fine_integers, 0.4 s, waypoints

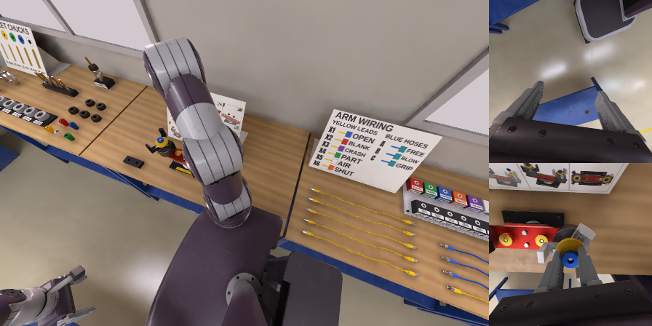R 285 -387 166, 0 0 -100, -98 -21 0, 27. L 398 195 146, 0 0 -100, -84 54 0, 89. Base. Head -69 61. Camera -34 -63 826, 17 -46 -87, -93 -36 0
28544,-38735,16647,24435,-19704,-46,2673,39843,19506,14589,-15114,27535,6,8930,0,0,0,-12071,10581

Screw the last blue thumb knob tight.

28485,-38698,16658,23973,-20260,-48,0,39776,19485,14623,-15271,27448,-38,8930,-14,3,0,-12064,10581
